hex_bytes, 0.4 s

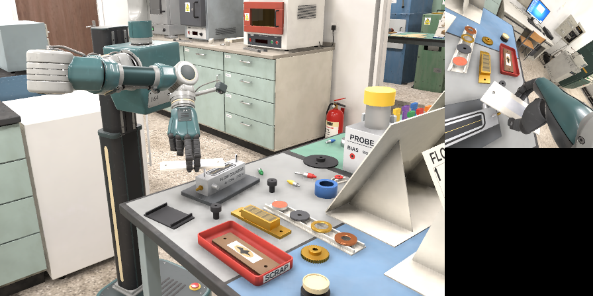R -85 407 1020, 0 100 0, 11 0 -99, 47, tips 15 14 125, 24 76 125, 6 76 125, -10 42 56, -22 42 51. Base. Camera 524, -1 34 94, 100 2 0

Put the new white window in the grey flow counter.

9DA65F79E8057F92CAAA4800800800800800800800800800800800800800800800800800800
